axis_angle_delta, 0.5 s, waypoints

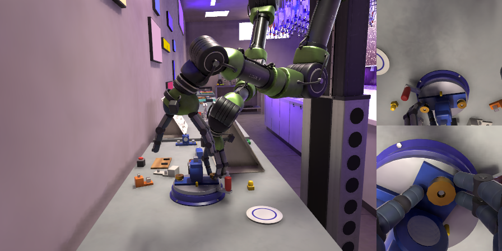R 449 107 74, 0 0 -100, -30 95 0, 31, tips 0 -25 146, 12 23 146, -12 24 147. L 600 321 233, 0 0 -100, 86 -50 0, 126, tips 0 75 145, 12 -74 147, -12 -74 147. Base. Camera 743 989 415, -23 -96 -18, -97 24 -4

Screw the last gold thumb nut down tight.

right position: 0.0 0.0 0.0; rotation: -0.03 -0.06 1.00 1.5; gripper: 2.1; thumb: 0.0 0.6 0.0; index: 0.0 -0.4 0.1; middle: 0.0 -0.6 0.0
left position: 0.0 0.0 0.0; rotation: 1.00 0.09 -0.04 0.1
base: 0.0 0.0 0.0
